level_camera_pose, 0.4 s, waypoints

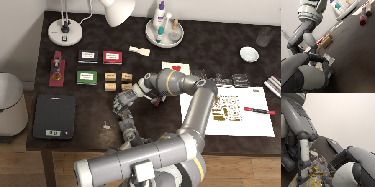R 101 1578 974, -31 93 -18, -81 -36 -46, 0, tips 13 36 101, 18 48 104, 3 50 104, -11 47 103, -23 48 92. L 141 1611 912, -7 94 34, 19 35 -92, 0, tips 27 -65 80, 24 -92 102, 5 -33 54, -8 -32 50, -18 -32 46. Camera 2360, 10 82 56, 99 -12 0
R525894494469593482419464454000t500500500i500500500m500500500r500500500l500500500 L535903478493594534519535408000t500500500i500500500m500500500r500500500l500500500

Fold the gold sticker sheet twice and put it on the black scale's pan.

R525892493478597488416475452000t501501500i500497499m500501500l500501500 L535903478493594533519534408000i500505501m499500500l500501501
